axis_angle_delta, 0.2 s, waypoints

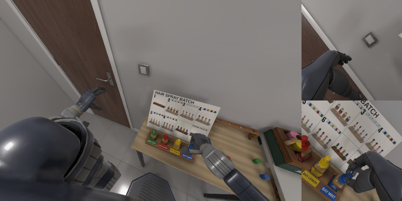R 379 -116 139, 6 1 -100, 98 17 6, 7, tips 15 36 124, 24 56 125, 6 59 125, -10 43 56, -22 42 51. L 365 452 293, 71 1 -71, -71 -1 -71, 96, tips 15 12 123, 21 -106 124, 4 -106 125, -13 -107 122, -28 -104 102. Base. Camera 105 31 732, 62 26 -74, 39 -92 0

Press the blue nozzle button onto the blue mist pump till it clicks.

right position: 0.0 0.0 -0.6; rotation: 0.25 -0.22 -0.94 0.5; gripper: 0.0; thumb: 0.1 0.8 -0.3; index: -0.1 -0.5 -0.2; middle: 0.1 -0.5 -0.3; ring: 0.0 0.0 0.0; little: 0.1 -0.1 0.0
left position: 0.0 0.0 0.0
base: 0.0 0.1 0.0
